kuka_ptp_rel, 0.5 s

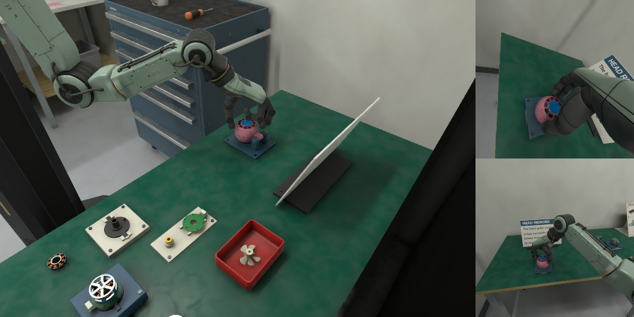R joints -2 13 102 8 -79 -13, 644 71 69, 0 -1 -100, 96 28 0, 70, tips 20 12 149, 31 101 150, 8 100 150, -13 48 80. Torso joints 663. Base. Camera 711 -661 569, -9 75 -66, 99 13 1

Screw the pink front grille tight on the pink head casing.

PTP_REL {A1 6.66, A2 8.68, A3 -13.02, A4 22.40, A5 -12.42, A6 -41.51}
